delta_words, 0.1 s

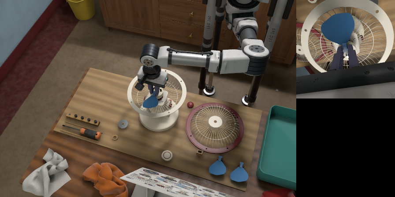R -63 1069 757, 0 100 0, -93 0 36, 13. Base. Camera 1297, -7 83 56, 100 8 0

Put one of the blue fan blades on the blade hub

R down 5 close 3 B500500500
